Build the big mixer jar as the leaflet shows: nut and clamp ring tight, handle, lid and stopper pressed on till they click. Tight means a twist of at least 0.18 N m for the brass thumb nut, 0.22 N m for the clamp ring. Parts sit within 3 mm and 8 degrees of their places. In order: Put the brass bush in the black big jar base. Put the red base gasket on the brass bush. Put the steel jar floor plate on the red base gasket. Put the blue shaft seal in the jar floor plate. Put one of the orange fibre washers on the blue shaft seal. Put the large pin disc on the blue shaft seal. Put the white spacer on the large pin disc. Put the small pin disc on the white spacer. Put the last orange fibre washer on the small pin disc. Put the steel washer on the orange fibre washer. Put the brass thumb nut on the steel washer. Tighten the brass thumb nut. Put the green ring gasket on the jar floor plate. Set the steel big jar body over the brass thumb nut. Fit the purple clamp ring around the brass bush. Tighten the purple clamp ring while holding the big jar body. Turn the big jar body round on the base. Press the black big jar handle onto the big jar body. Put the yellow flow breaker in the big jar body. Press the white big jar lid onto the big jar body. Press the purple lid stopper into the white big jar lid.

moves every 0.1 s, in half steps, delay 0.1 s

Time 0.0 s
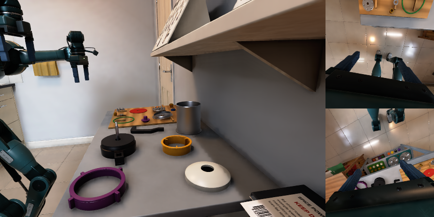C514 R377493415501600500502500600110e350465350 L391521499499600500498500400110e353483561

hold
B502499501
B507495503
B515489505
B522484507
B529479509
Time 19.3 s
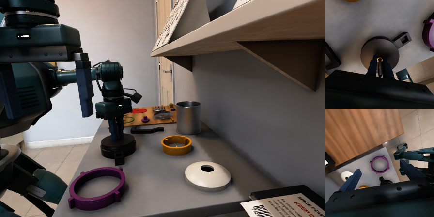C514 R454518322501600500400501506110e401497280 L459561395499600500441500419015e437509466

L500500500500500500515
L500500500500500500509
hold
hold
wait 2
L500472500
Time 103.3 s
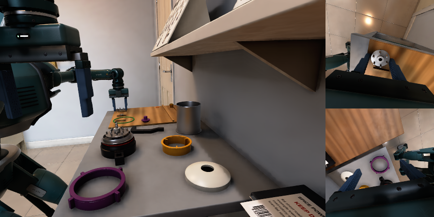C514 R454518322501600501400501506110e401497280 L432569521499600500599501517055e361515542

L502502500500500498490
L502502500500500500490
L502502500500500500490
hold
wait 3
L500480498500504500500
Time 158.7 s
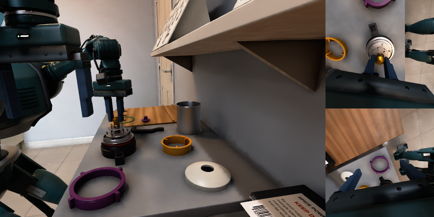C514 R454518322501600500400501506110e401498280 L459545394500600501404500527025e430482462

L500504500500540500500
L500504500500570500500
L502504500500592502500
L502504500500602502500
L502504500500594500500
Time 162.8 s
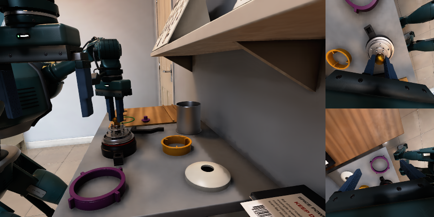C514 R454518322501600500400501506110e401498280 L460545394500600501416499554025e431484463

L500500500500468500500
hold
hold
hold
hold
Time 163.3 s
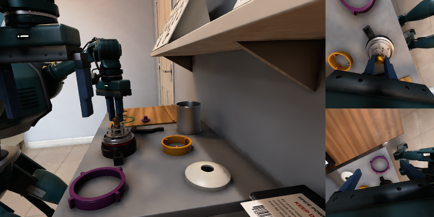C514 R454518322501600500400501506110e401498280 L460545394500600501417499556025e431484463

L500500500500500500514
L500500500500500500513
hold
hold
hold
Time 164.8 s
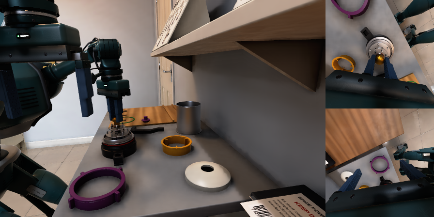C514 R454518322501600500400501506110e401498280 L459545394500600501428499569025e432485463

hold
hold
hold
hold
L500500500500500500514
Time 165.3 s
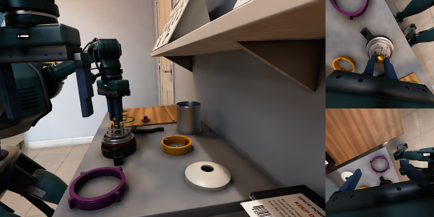C514 R454518322501600500400501506110e401498280 L459545394500600501425499567025e432485463

L500500500500500500513
hold
hold
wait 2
L500500500500500500462
hold
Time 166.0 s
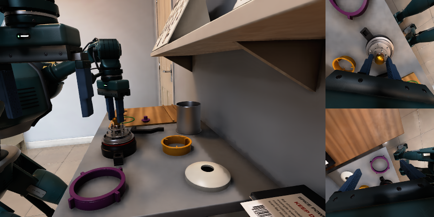C514 R454518322501600500400501506110e401498280 L459545394500600501425499567038e432485463

hold
hold
L500502500500502500500
L500502500500514500500
L500504500500532500500
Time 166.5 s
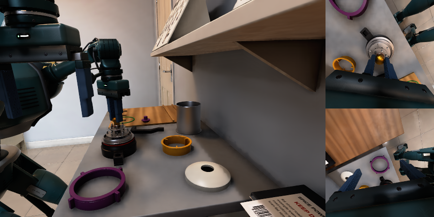C514 R454518322501600500400501506110e401498280 L459545394500600501427499568025e432485463

L500504500500560500500
L500506500500582500500
L500500500500476500500
hold
hold
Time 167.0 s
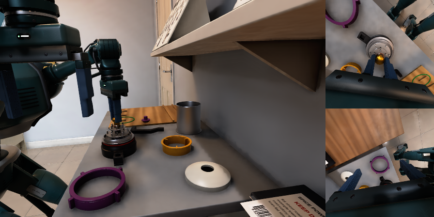C514 R454518322501600500400501506110e401498280 L460545394500600501437499577025e432487464

hold
hold
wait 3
L500500500500500500515
L500500500500500500513
hold
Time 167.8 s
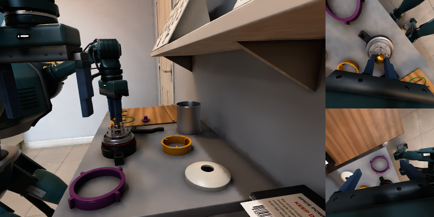C514 R454518322501600500400501506110e401498280 L459545394500600501436499577031e432486463

hold
hold
hold
L500500500500500500462
hold
hold
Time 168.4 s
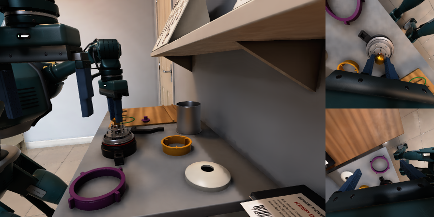C514 R454518322501600500400501506110e401498280 L459545394500600501436499577026e432486463

hold
L500500500500502500500
L500502500500516500500
L500504500500534500500
L500504500500564500500
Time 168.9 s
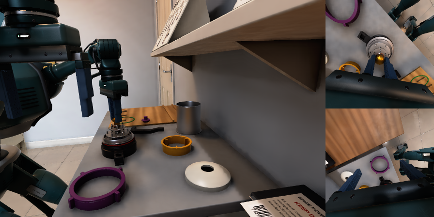C514 R454518322501600500400501506110e401498280 L459545394500600501443499582025e432486463

L500500500500496500500
hold
hold
hold
hold
hold
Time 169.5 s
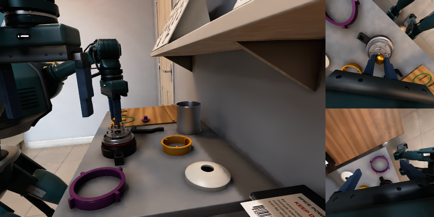C514 R454518322501600500400501506110e401498280 L460545394500600501445499583025e432487464

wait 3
L500500500500500500515
L500500500500500500513
hold
hold
L500500500500496500500
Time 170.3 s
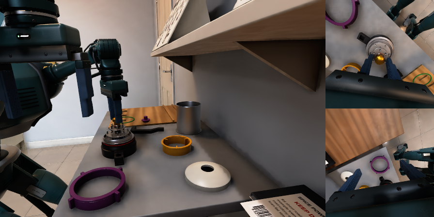C514 R454518322501600500400501506110e401498280 L460545394500600501445499583038e432487464

L500500500500482500500
L500500500500464500500
L500500500500436500500
L500500500500422500500
L500500500500448500500
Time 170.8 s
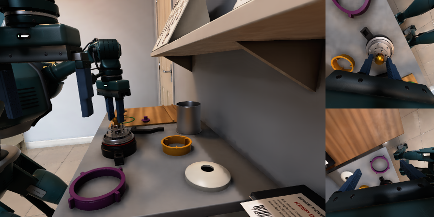C514 R454518322501600500400501506110e401498280 L460545394500600501418499557038e432485463

L500500500
hold
L500500500500500500462
hold
hold
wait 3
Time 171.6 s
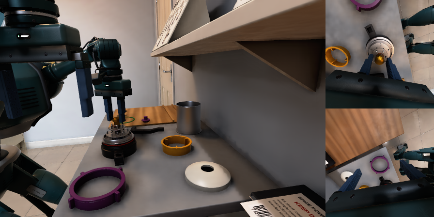C514 R454518322501600500400501506110e401498280 L459545394500600501410499544037e431484463

hold
hold
L500500500500504500500
L500502500500518500500
L500504500500538500500
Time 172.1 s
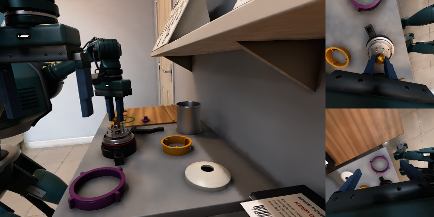C514 R454518322501600500400501506110e401498280 L460545394500600501411499547025e431484463

L500504500500568500500
L500500500500490500500
L500500500500454500500
hold
hold
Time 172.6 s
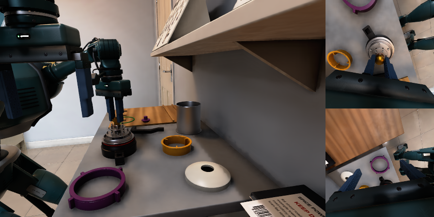C514 R454518322501600501400501506110e401498280 L460545394500600501415499552025e431485463

hold
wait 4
L500500500500500500514
L500500500500500500513
hold
hold
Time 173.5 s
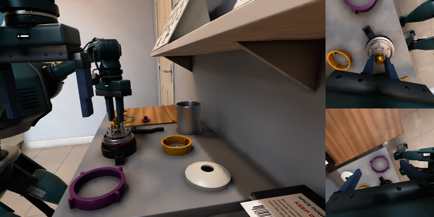C514 R454518322501600500400501506110e401498280 L460545394500600501415499552029e431485463

hold
L500498500
L500498500500500500462
hold
hold
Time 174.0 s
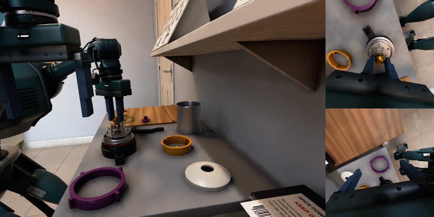C514 R454518322501600500400501506110e401498280 L460545394500600501415499552026e431485463

hold
L500500500500506500500
L500502500500520500500
L500504500500542500500
L500504500500574500500
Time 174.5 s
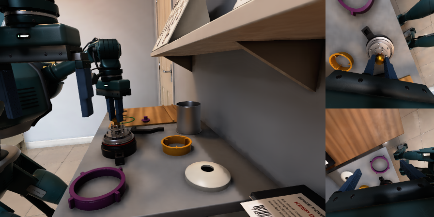C514 R454518322501600500400501506110e401498280 L460545394500600501421499561025e431485463

L500500500500482500500
hold
hold
hold
hold
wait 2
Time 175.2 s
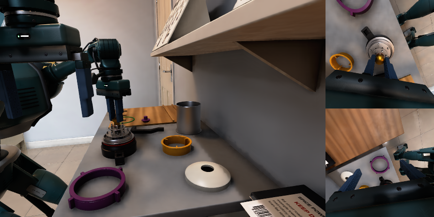C514 R454518322501600500400501506110e401498280 L460545394500600501419499559025e432485463

hold
hold
L500500500500500500514
L500500500500500500513
hold
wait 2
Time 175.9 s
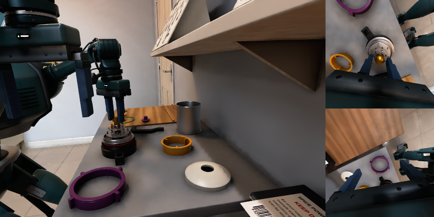C514 R454518322501600500400501506110e401498280 L460545394500600501419499559038e432485463

hold
L500500500500500500462
hold
hold
hold
L500502500500506500500
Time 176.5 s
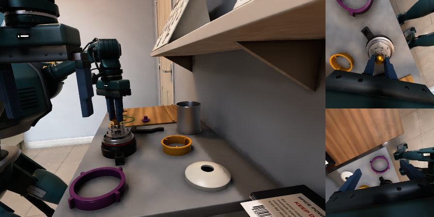C514 R454518322501600500400501506110e401498280 L460545394500600501419499559025e432485463

L500504500500520500500
L500504500500546500500
L500504500500576500500
L500500500500478500500
hold
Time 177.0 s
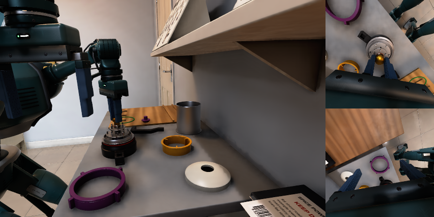C514 R454518322501600500400501506110e401498280 L459545394500600501443499582025e432487464

hold
hold
hold
hold
hold
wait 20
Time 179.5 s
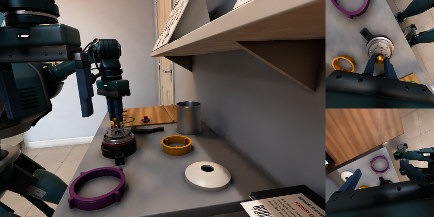C514 R454518322501600500400501506110e401498280 L460545394500600501424499565025e432486463

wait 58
R500502504502500500500
R504518524510498500500
R508538546518494502500
R510552564526492502500
R512558576532490502500
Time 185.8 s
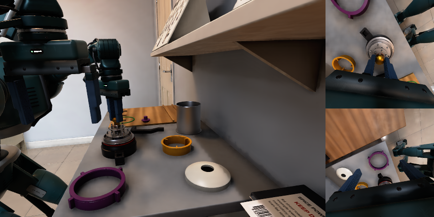C514 R455524329500599510400499502110e402499280 L460545394500600501424499565025e432486463

R514564582534490502500
R514566584536490502500
R514564586538490502500
R514564586536490502500
R512562584536490502500
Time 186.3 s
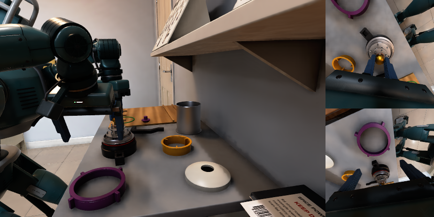C514 R459541352495591541400498492110e405502280 L460545394500600501424499565025e432486463

R512560582536490502500
R512554574532492500500
R512548564528492500500
R510538552524494500500
R508530540518496500500
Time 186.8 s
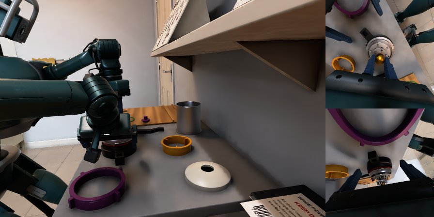C514 R462556372488575565402499483110e415504284 L460545394500600501424499565025e432486463

R504516522510498500500
hold
hold
hold
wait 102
L500500500500500500515
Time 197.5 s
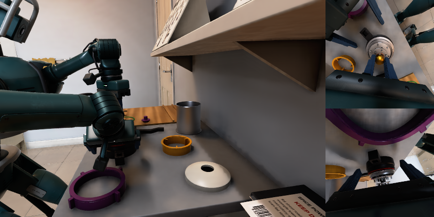C514 R463559376487571569402500481110e418506286 L460545394500600501424499565025e432486463

L500500500500500500513
hold
hold
L500500500500506500500
L500500500500536500500
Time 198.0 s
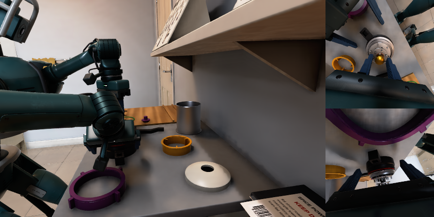C514 R463559376487571569402500481110e418506286 L460545394500600501425499566038e432486463

L500500500500570500500
L500500500502586500500
L500500500502590500500
L500500500500590500500
L500500500500590500500
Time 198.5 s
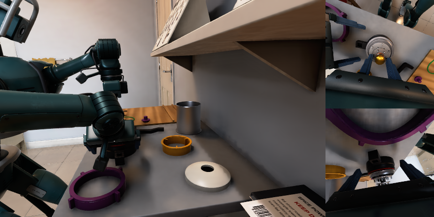C514 R463559376487571569402500481110e418506286 L460545394500600501485499599038e433489464

L500502500502590500500
L500502500502590500500
L500500500500590502500
L500498500500590502500
L500500500500590500500
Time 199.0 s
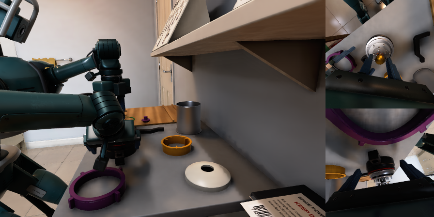C514 R463559376487571569402500481110e418506286 L460545394500600501566499575038e434493464

L500502500500586500500
L500500500500556500500
L500500500500520500500
hold
L500500500500500500462
